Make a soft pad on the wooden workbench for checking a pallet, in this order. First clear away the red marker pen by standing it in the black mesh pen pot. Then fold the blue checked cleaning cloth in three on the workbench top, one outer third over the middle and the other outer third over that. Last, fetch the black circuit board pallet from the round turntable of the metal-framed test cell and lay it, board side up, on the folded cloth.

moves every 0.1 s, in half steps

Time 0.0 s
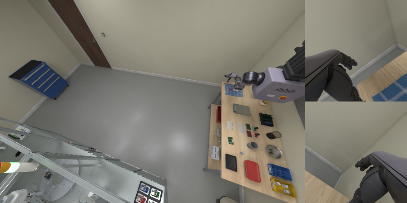C558 R877776501500600500533500594096t515488623i526605624m505606625r484606622l460602603e840780426 L780852553500600500467500406096t515512623i526395624m505394625r484394622l460398603e745778459

hold
hold
Rr501490501l500498501
Rr504458494l505476507
Rr505437467l511447495
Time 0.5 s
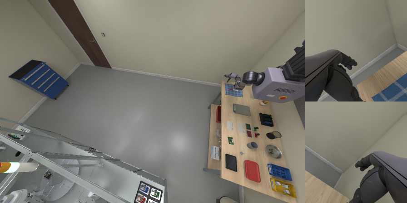C558 R877776501500600500533500594096t515488623i526605624m505606625r487574619l464585609e840780426 L780852553500600500467500406096t515512623i526395624m505394625r484394622l460398603e745778459

Rr503451447l512441467
Rr501480456l507465454
Rr500498479l501492468
Rr500501493l499502486
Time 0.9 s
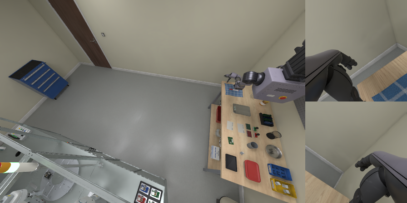C558 R877776501500600500533500594096t515488623i526605624m505606625r489540568l473537564e840780426 L780852553500600500467500406096t515512623i526395624m505394625r484394622l460398603e745778459

Rl500501494
B498502499
B494508495
B489517489
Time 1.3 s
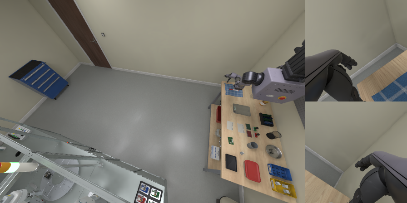C558 R876776500500600500534500594096t515488623i526605624m505606625r489540566l473538560e839780425 L780852553500600500466500406096t515512623i526395624m505394625r484394622l460398603e744778459

B483526484
B478534479
B473541475
B469546472
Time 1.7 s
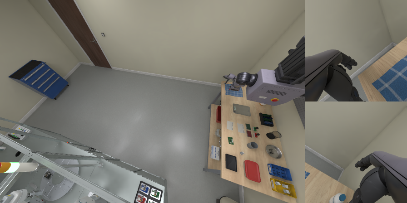C558 R864776488500600500540500592096t515488623i526605624m505606625r489540566l473538560e824780416 L771852547500600500460500409096t515512623i526395624m505394625r484394622l460398603e731778456

B466551469
B465554467
B464557465
B463558464
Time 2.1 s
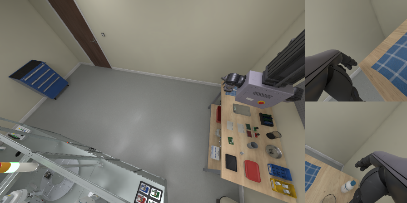C558 R847776473500600500548500588096t515488623i526605624m505606625r489540566l473538560e799780404 L760852540500600500452500412096t515512623i526395624m505394625r484394622l460398603e710778453

B463557464
B466553467
B467551468
B469547471
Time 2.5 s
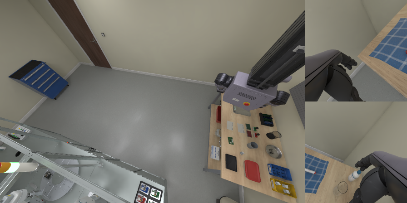C558 R826776457500600500557500582096t515488623i526605624m505606625r489540566l473538560e771780394 L747852533500600500443500418096t515512623i526395624m505394625r484394622l460398603e688778452

B473541475
B478534479
B482527483
B488518489
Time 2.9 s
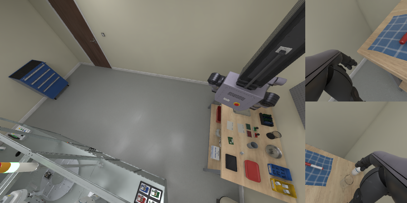C558 R810776448500600500563500578096t515488623i526605624m505606625r489540566l473538560e753780389 L736853529500600500437500422096t515512623i526395624m505394625r484394622l460398603e674778452

B493510494
hold
hold
hold
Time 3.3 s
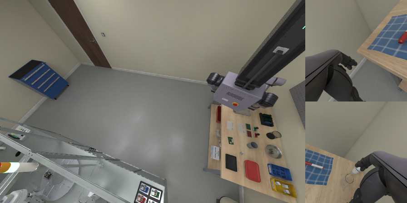C558 R809776447500600500563500577096t515488623i526605624m505606625r489540566l473538560e749780388 L736852529500600500437500423096t515512623i526395624m505394625r484394622l460398603e671778452

hold
hold
hold
R500516513502498499500t500501500i500499500m500499500 L492496507t500499500i500501500m500501500r500501500l500501501
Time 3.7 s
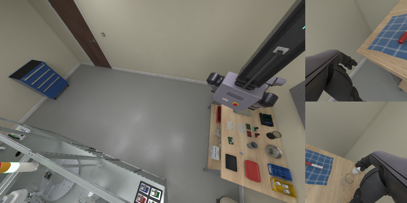C558 R809776448500600500563500578096t515488623i526605624m505606625r489540566l473538560e750780388 L736852529500600500437500423096t515512623i526395624m505394625r484394622l460398603e671778452

R499534528502494499500t500504501i500496501m500495500 L483490512502500499500t500496501i500504501m500505500r500505500l501503502
R498552541504492501500t500507501i499493501m500492500 L474486518t500493501i499507501m500508500r501508500l501505503
R499562551506490500500t500510501i499491501m500490500 L473484520501500497500t500490501i499509501m500510500r501510500l502507503
R501570557506490500500t500511500i499490500m500490500 L469480526503500497500t500489500i499510500m500510500r501510500l502508504
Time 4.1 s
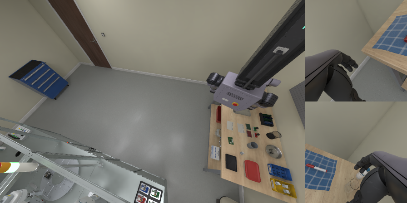C558 R809788457500600503558498582083t515498624i525595626m505596625r489540566l473538560e745782390 L731849533501600501437502423083t515502624i525405626m505404625r485404622l462405607e668780452

R500574559508488499500t500511500i499490500m500490500 L462476531503500497500t500489500i499510500m500511500r501510500l501507503
R499576562508488499500t500510500i499490500m500489500 L457474528503500497500t500490500i499510500m500511500r501510500l501507502
R499576562508488499500t500510500i499490500m500489500 L453474523505500496500t500490500i499510500m500511500r501510500l502508501
R499574562509488497500t500511500i499490500m500489500 L449474518509500495500t500489500i499510500m500510500r501511500l502509500
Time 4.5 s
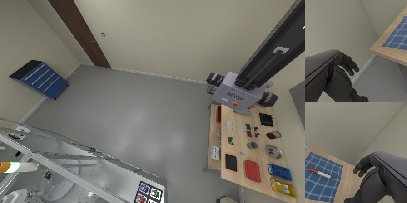C558 R809803469499600508551494586060t515509624i524584626m505584625r489540566l473538560e741781394 L722844539504600505437506423059t515491624i524416626m505416625r486416622l464414609e661783452

R499574562509488497500t500506500i500499500m500498500 L446474509510500492500t500489500i499510500m500510500r501511500l502509500
R499576562508488499500t501520497i499492499m500491498r500500498l500500498 L445474501513500489500t500490500i499510500m500511500r501511500l502509500
R501574561508488499500t500499500i500497500m500497500r500500501l500499500 L447476494515500488500t500492500i499506500m500505500r500505500l501505500
R501574561508490497500t500498501r500500501 L452478490513500489500t500498500i500505500m500505500r500504500l501505500
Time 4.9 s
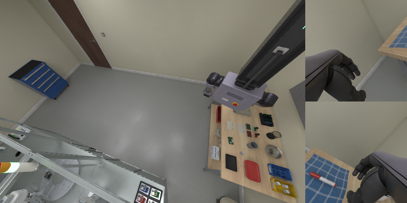C558 R809821484498599513542488590040t516521624i523576626m505575625r489540566l473537559e742779400 L710838539512598515438519424034t515477624i523429626m505429625r487429622l466426609e648788446

R501574561508490497500t499494501r500500501l500500501 L456480490511500490500t500497500l501505500
R501568557508490499500 L463484492509500490500t500493498i500506498m500503499
R501558551508490499500 L468488493508500493500t500499500i500501500m500501500l500501500
R502546540506492498500 L473490495506500494500t500501500i500499500l500501500
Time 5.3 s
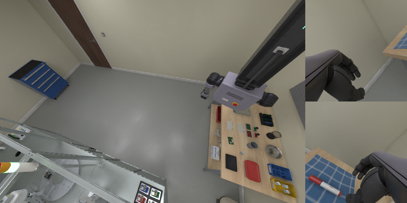C558 R809835496497598518535484592044t515518624i523577626m505576625r489540566l473537560e748770409 L702834538518596522439529426027t515474624i522432625m505432625r487430622l467430609e638791440

R501530527504496499500 L482492496504500494500t500502501
R501514515 L490496497
hold
hold
R500500500
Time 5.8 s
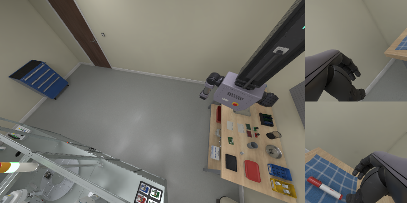C558 R809838499498598519534483592044t515518624i523577626m505576625r489540566l473537560e751765414 L700833537520595524440531426029t515475625i522431625m505432625r487430622l467431609e635791439

hold
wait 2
Re496514495 Le500508500
hold
Re494524494 L500498500e500514500
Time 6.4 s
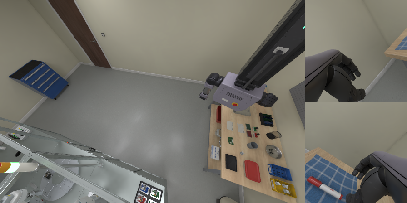C558 R809839499498598519534483592044t515518624i523577626m505576625r489540566l473537560e751767413 L700833537520595524440531426029t515475625i522431625m505432625r487430622l467431609e635792439

Re493526492 L500498500e500518500
Re493530492 Le500520500
R500498500e494528494 Le500520500
R500498500e494532494 Le502522499
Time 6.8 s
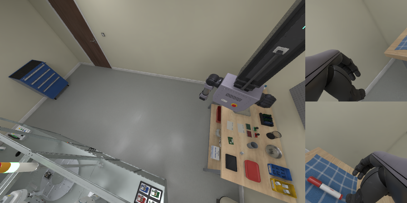C558 R809838499498598519534483592044t515518624i523577626m505576625r489540566l473537560e749773412 L700833537520595524440531426029t515475625i522431625m505432625r487430622l467431609e635797439

Re494534494 Le503526501
Re494536494 Le503528501
Re494536496 Le503530501
Re496538495 Le503532503
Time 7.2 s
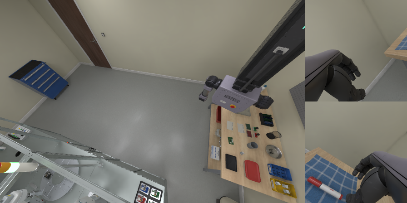C558 R809838499498598519534483592044t515518624i523577626m505576625r489540566l473537560e748781411 L700833537520595524440531426029t515475625i522431625m505432625r487430622l467431609e635803439

Re497538497 Le503534503
Re497540497 Le506536504
Re497540499 L501498502e506536506
Re497540499 Le506538506
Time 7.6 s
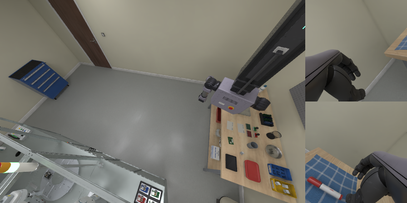C558 R809838499498598519534483592044t515518624i523577626m505576625r489540566l473537560e747789410 L700833537520595524440531426029t515475625i522431625m505432625r487430622l467431609e636810440

Re500540500 Le506538506
Re501540502 Le507540508
Re501540502 Le509540507
Re501538502 Le510540509
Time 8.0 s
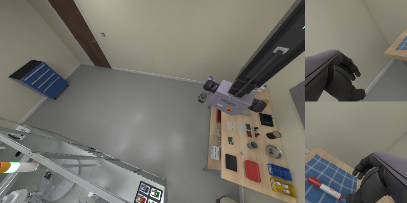C558 R809838499498598519534483592044t515518624i523577626m505576625r489540566l473537560e746798411 L700833537520595524440531426029t515475625i522431625m505432625r487430622l467431609e638819442

Re501536504 Le510538511
Re501536504 Le510538511
Re504536505 Le510538511
Re504536505 Le513538512
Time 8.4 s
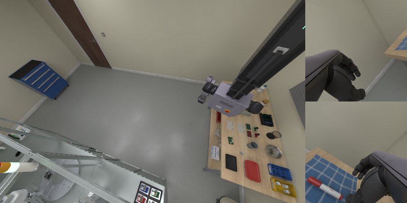C558 R809838499498598519534483592044t515518624i523577626m505576625r489540566l473537560e746806411 L700833537520595524440531426029t515475625i522431625m505432625r487430622l467431609e640827444

Re505534507 Le514538514
Re505534507 Le514536514
Re505532507 Le514536516
Re505532507 Le515536518
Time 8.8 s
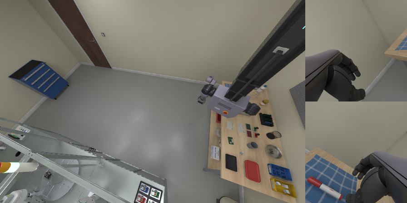C558 R809838499498598519534483592044t515518624i523577626m505576625r489540566l473537560e747814413 L700833537520595524440531426029t515475625i522431625m505432625r487430622l467431609e643835448

Re505532509 Le517536517
Re507530508 Le517534517
Re507530508 L500500500e517532517
Re507530508 Le518532519
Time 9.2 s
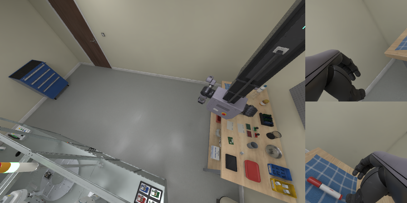C558 R809838499498598519534483592044t515518624i523577626m505576625r489540566l473537560e748821415 L700833537520595524440531426029t515475625i522431625m505432625r487430622l467431609e646843452

Re507528508 Le518532521
Re508528510 Le518530521
Re508528510 Le518532521
Re508526510 Le521528522
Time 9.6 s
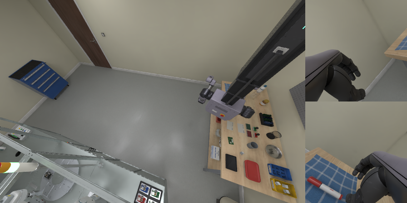C558 R809838499498598519534483592044t515518624i523577626m505576625r489540566l473537560e750827417 L700833537520595524440531426029t515475625i522431625m505432625r487430622l467431609e650849456

Re508526510 L500500500e521528522
Re508526510 Le521528522
Re508526510 Le521526524
Re508524510 Le520524525
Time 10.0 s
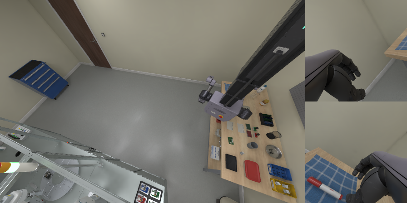C558 R809838499498598519534483592044t515518624i523577626m505576625r489540566l473537560e751833419 L700833537520595524440531426029t515475625i522431625m505432625r487430622l467431609e654856462

Re507520508 L500500500e518520519
Re506516506 Le514516516
R500502500e506514506 Le514514514
Re506514504 Le511512513
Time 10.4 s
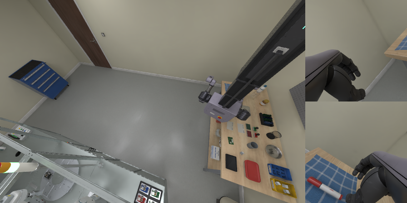C558 R809838499498598519534483592044t515518624i523577626m505576625r489540566l473537560e753836421 L700833537520595524440531426029t515475625i522431625m505432625r487430622l467431609e657859466

Re506512504 Le510512511
Re504510505 L500502500e510510509
Le507508508
hold
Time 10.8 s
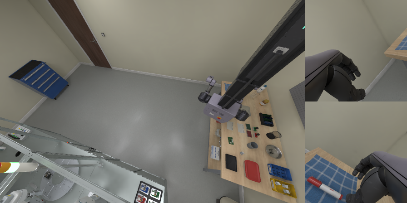C558 R809838499498598519534483592044t515518624i523577626m505576625r489540566l473537560e753838422 L700833537520595524440531426029t515475625i522431625m505432625r487430622l467431609e660861468

Re503506501 Le504504505
hold
hold
hold
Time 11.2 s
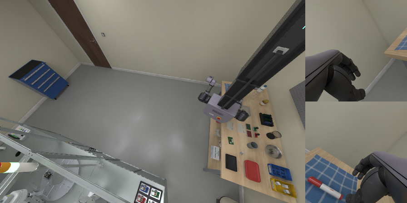C558 R809838499498598519534483592044t515518624i523577626m505576625r489540566l473537560e754839422 L700833537520595524440531426029t515475625i522431625m505432625r487430622l467431609e660862469

hold
R501522510496500501500
R501544521491500503500
R501566532483498506500
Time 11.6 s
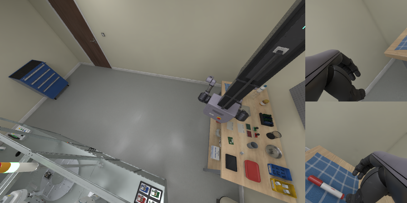C558 R809843501496599516534486593044t515518624i523577626m505576625r489540566l473537560e753838423 L700833537520595524440531426029t515475625i522431625m505432625r487430622l467431609e660862469

R501578538481500507500
R501582533485500505500
R500580523488500502500
R500564511
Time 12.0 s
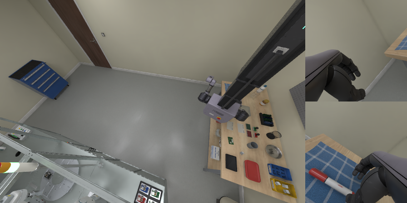C558 R809860507492600504534499594044t515518624i523577626m505576625r489540566l473537560e753834427 L700833537520595524440531426029t515475625i522431625m505432625r487430622l467431609e660862469

R499548503
R500528500
hold
R500500500500500500500
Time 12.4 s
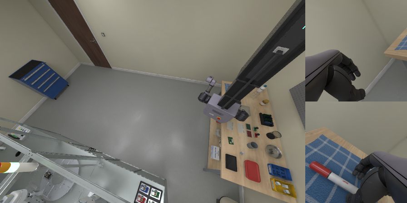C558 R809866508492600503534500594044t515518624i523577626m505576625r489540566l473537560e752835426 L700833537520595524440531426029t515475625i522431625m505432625r487430622l467431609e660862469

hold
hold
R498504501500502500500
R496508499500504500500
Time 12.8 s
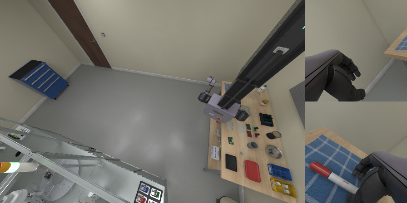C558 R809867508492600503534500594044t515518624i523577626m505576625r489540566l473537560e752835426 L700833537520595524440531426029t515475625i522431625m505432625r487430622l467431609e660862469

R496510499
R496512499500502500500
R498512501
R498510501
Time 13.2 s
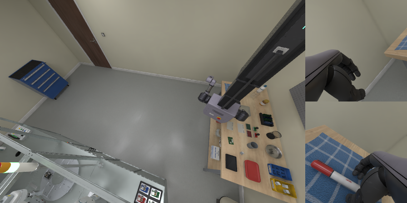C558 R808869508492600503536500593044t515518624i523577626m505576625r489540566l473537560e751837426 L700833537520595524440531426029t515475625i522431625m505432625r487430622l467431609e660862469

R500510500
R500500500
hold
hold
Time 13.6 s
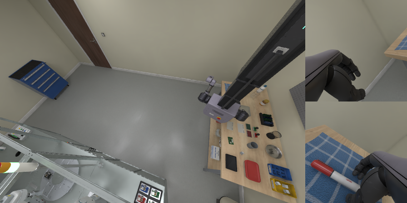C558 R808869508492600503536500593044t515518624i523577626m505576625r489540566l473537560e751837426 L700833537520595524440531426029t515475625i522431625m505432625r487430622l467431609e660862469

hold
hold
hold
R500498500
hold
R500498500
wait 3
Rt500504500i500495500m500496500
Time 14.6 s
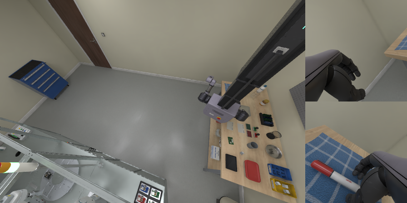C558 R808869508492600503536500593044t515518624i523577626m505576625r489540566l473537560e751837426 L700833537520595524440531426029t515475625i522431625m505432625r487430622l467431609e660862469

Rt500505500i499494500m500495500
Rt500505500i499493500m500495500
Rt500504500i499493500m500495500
Rt500504500i499493500m500495500
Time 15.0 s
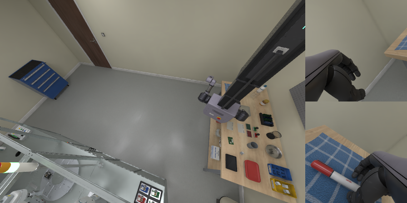C558 R808869508492600503536500593031t515523624i522568626m505570625r489540566l473537560e751837426 L700833537520595524440531426029t515475625i522431625m505432625r487430622l467431609e660862469

Rt500504500i499493499m500495500
Rt500504500i499493499m500495500
Rt500504500i499494500m500495500
Rt500505500m500495500
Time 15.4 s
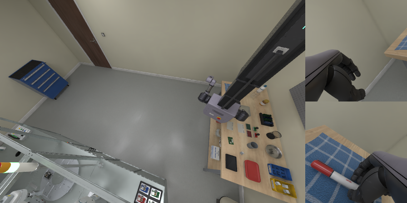C558 R808869508492600503536500593019t515528624i522559625m505563625r489540566l473537560e751837426 L700833537520595524440531426029t515475625i522431625m505432625r487430622l467431609e660862469

Rt500505500i500495500m500495500
Rt500499500i500499500m500495500
Rt500499500m500495500
Rt501505499i500496499m500499499
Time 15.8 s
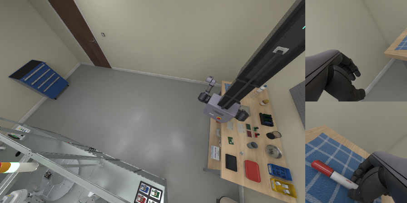C558 R808869508492600503536500593015t515528625i521558626m505558626r489540566l473537560e751837426 L700833537520595524440531426029t515475625i522431625m505432625r487430622l467431609e660862469

Rt501514497i499493498m500498498r500500498l500500498
Rt502520494i499491497m500495497r500500497
Rt502520494i499490496m500493497r500500497l500500497
R500488500i499489496m500492497r500500497
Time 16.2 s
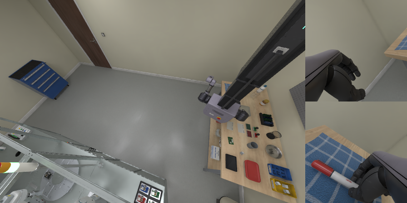C558 R808869508492600503536500593012t515531624i521557626m505558625r489540563l473538557e751837426 L700833537520595524440531426029t515475625i522431625m505432625r487430622l467431609e660862469

R500468500r500500497l500500498
R500444500r500500497l500500498
R500426500
R500418500r500501497l500500498
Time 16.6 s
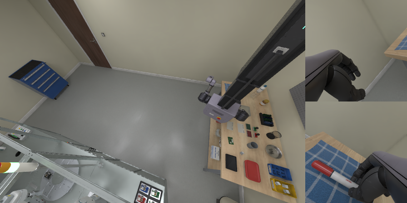C558 R808858507492600503536500593011t515531625i521557626m505558625r489540560l473538555e752834427 L700833537520595524440531426029t515475625i522431625m505432625r487430622l467431609e660862469

R501420502
R500430500r500501498l500501498
R500448500
R500468500r500501498l500501498
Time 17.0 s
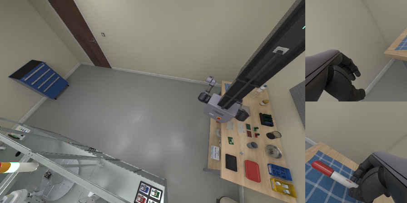C558 R808843507492600503536500593011t515531625i521557626m505558625r488541557l473538553e754827430 L700833537520595524440531426029t515475625i522431625m505432625r487430622l467431609e660862469

hold
hold
Ri499489496r500501500l500501499
hold
B501501498
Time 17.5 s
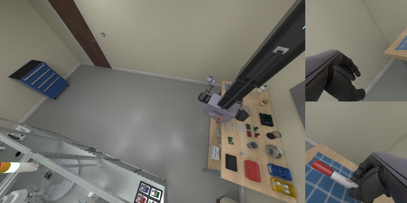C558 R808841508492600503536500593011t515531625i521557626m505558625r488543556l472539551e754826430 L700833537520595524440531426029t515475625i522431625m505432625r487430622l467431609e660862469

B503505490
B506511480
R501498502 B510518469
B513523459
